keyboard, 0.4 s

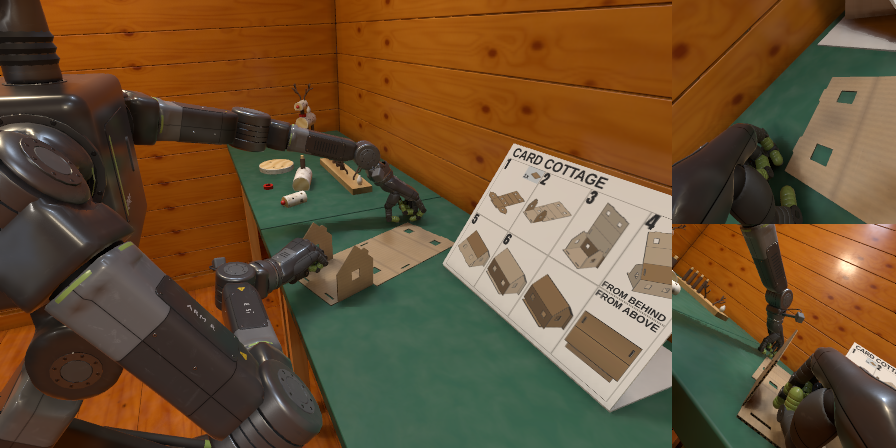R -66 477 755, 45 73 51, 49 -68 55, 0, tips 21 44 81, 18 46 124, 6 44 74, -10 40 66, -22 39 60. L 170 502 1014, 0 100 -5, -100 0 -6, 15, tips 17 -26 106, 17 -69 107, 6 -44 74, -10 -41 66, -22 -39 60. Base. Camera 503, -2 44 90, 100 4 0

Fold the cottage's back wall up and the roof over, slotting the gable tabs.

R> f9 L> d1 f8
